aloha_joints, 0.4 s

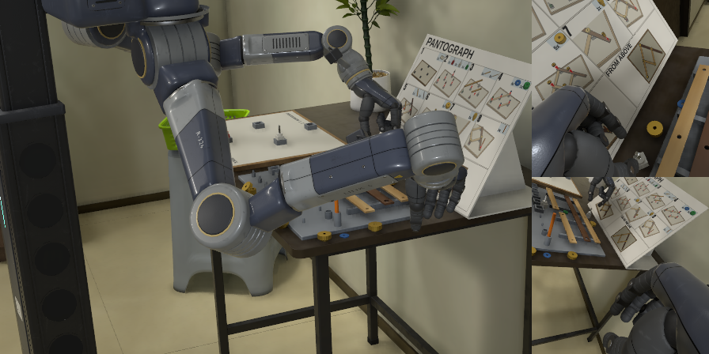R joints 90 51 -44 73 91 -109 -66, 354 -472 128, 6 30 -95, 70 66 26, 20, tips 15 30 124, 21 64 126, 4 64 125, -12 65 122, -28 67 109. L joints 19 67 -69 52 91 -62 -22, 603 19 75, -25 -23 -94, -66 75 0, 14, tips 15 -26 125, 15 -67 126, 6 -43 74, -10 -40 66, -21 -39 60. Torso joints 505. Base. Camera -366 -1489 629, 40 86 -33, 90 -44 -6
[0.335, 1.171, -1.213, 0.902, 1.595, -1.089, -0.376, 0.14, 0.015, -0.026, 0.125, 0.015, -0.067, 0.126, 0.006, -0.043, 0.074, -0.010, -0.040, 0.066, -0.021, -0.039, 0.060, 1.568, 0.886, -0.764, 1.274, 1.593, -1.898, -1.146, 0.20, 0.015, 0.030, 0.124, 0.021, 0.064, 0.126, 0.004, 0.064, 0.125, -0.012, 0.065, 0.122, -0.028, 0.067, 0.109, 0.505, 0.000, 0.000, 0.000]

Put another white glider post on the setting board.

[0.329, 1.112, -1.218, 0.886, 1.568, -1.043, -0.403, 0.14, 0.015, -0.026, 0.125, 0.015, -0.067, 0.126, 0.007, -0.044, 0.073, -0.010, -0.040, 0.066, -0.021, -0.039, 0.060, 1.568, 0.886, -0.764, 1.274, 1.593, -1.897, -1.147, 0.20, 0.015, 0.029, 0.124, 0.021, 0.064, 0.125, 0.004, 0.065, 0.125, -0.012, 0.065, 0.122, -0.028, 0.067, 0.109, 0.505, 0.000, 0.000, 0.000]
